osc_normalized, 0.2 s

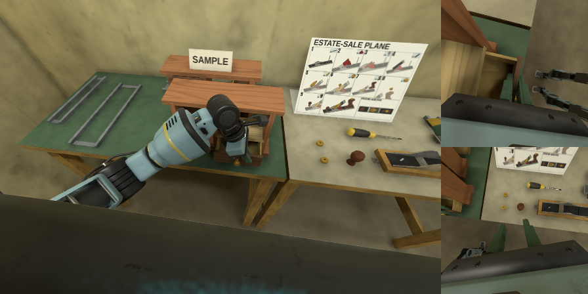R 426 -403 304, 48 7 -87, 31 -94 10, 36. L 466 -37 64, 0 -42 -91, -100 2 -1, 10. Base. Head 8 53. Camera 136 10 542, 60 8 -79, 14 -99 0

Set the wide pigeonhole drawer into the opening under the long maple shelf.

[0.000, 0.000, 0.000, 0.000, 0.000, 0.000, 0.35, -0.002, 0.000, -0.004, 0.000, 0.000, 0.000, 0.41, 0.000, 0.000, 0.000, 0.000, 0.000]
